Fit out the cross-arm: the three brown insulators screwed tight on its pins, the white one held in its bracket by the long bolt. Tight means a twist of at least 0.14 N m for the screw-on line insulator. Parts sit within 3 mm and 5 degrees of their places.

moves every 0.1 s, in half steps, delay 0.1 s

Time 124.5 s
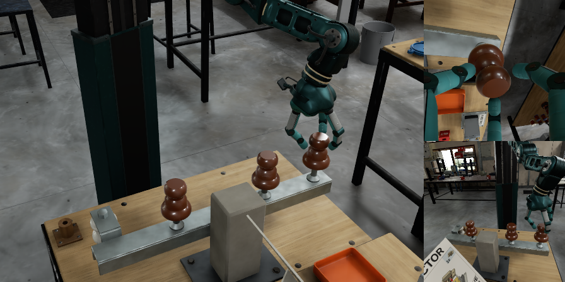C534 R566657484526596507593473525055t500464653i531518653m469518653e520582528

R502502500498390500500
R504500500500390500500
R504500500500390500500
R504500498498390500500
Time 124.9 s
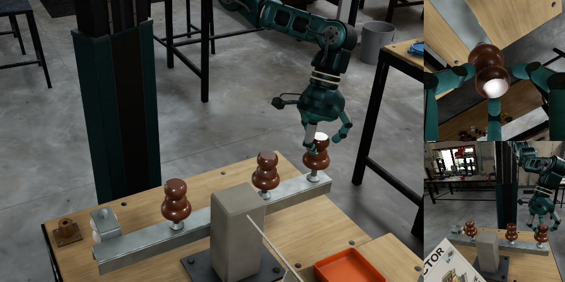C534 R566657484514596522552474581055t500464653i531518653m469518653e519586530

R502502500498390500500
R504500500500394498500
R502500500500416498500
R500500500500442498500
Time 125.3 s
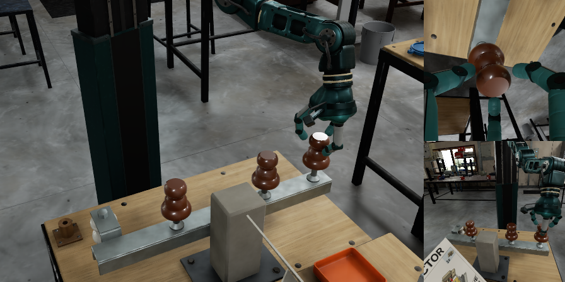C534 R566657485490597524465474590055t500464653i531518653m469518653e518588531

R500500500500470500500
hold
hold
R498500500500500500500
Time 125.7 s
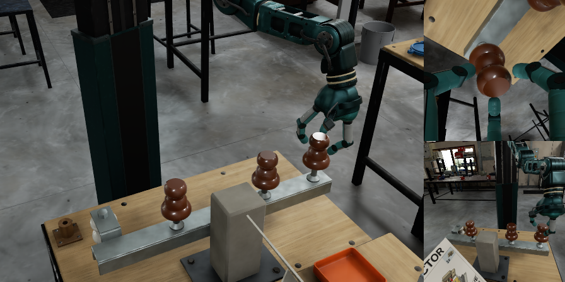C534 R567657484484597520442474577055t500464653i531518653m469518653e517588531

hold
hold
R500500500t500503500i497498500m503498500
Rt500508500i495497500m505497500
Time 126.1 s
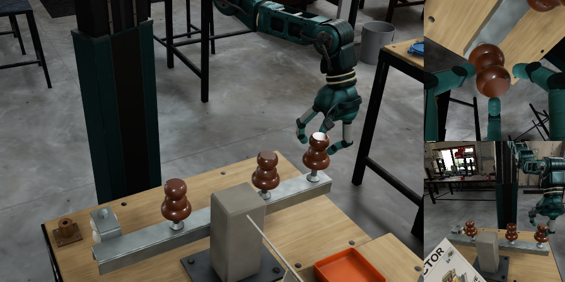C534 R566657484484597520441474577055t500464653i531518653m469518653e517589531

Rt500505500
Rt500505500i495497500m505497500
Rt500500499i495497500m505497500
Rt500504498i495497498m504497498
Rt500511497i488493495m511494495
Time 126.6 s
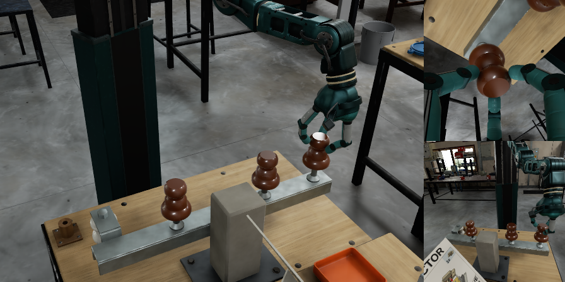C534 R566657484484597520442474577044t500469653i526515653m474515653e517589531

Rt500516494i482489491m518490491
R500500500500504500500t500516494i481489491m518489491
R498500500500524500500
R498498500500548500500
R496500500502576500500
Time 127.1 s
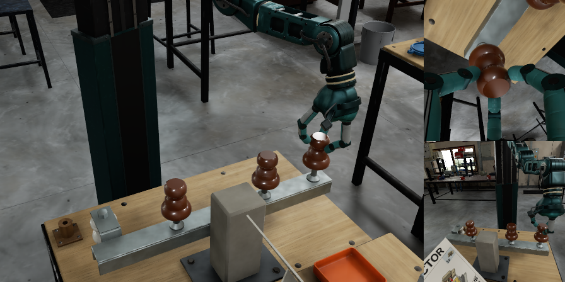C534 R566657484486597521448475581041t500471652i525514652m475514652e517589531

R496500500502600500500
R496500502500610500500
R496500502500612502500
R496500504502612502500
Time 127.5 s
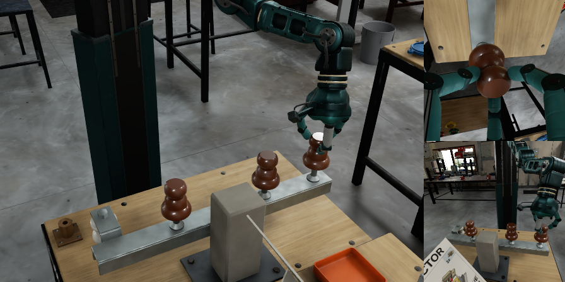C534 R566658484504597525512474596041t500471652i525514652m475514652e518588531

R496500504502612500500
R499500506500610500500
R499498506500610500500
R499498506502612500500
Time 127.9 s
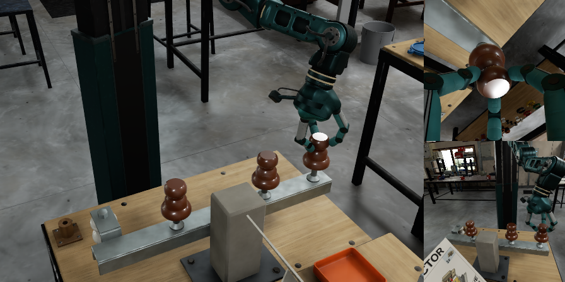C534 R566658484521596516574474562041t500471652i525514652m475514652e520585530

R501500506502612500500
R503500506502610500500
R503498506502610500500
R503500506502610498500
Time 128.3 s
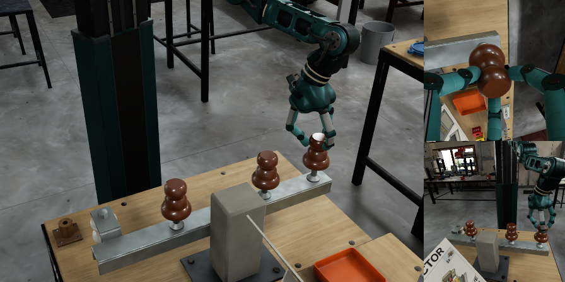C534 R566658485525597493593474475041t500471652i525514652m475514652e521581528

R504500504500610498500
R504498504500612500500
R504498502500612500500
R504500502500610498500
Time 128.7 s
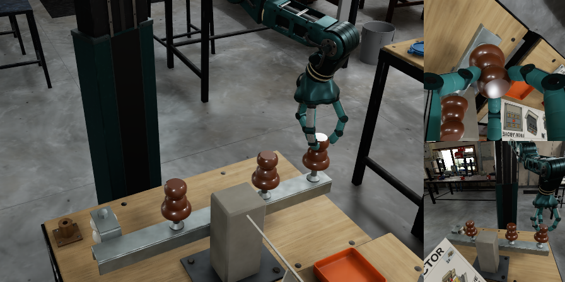C534 R566658485511597476542474413041t500471652i525514652m475514652e521580527

R504500500500612498500
R504498500500612498500
R504500498500612498500
R504500498500612500500
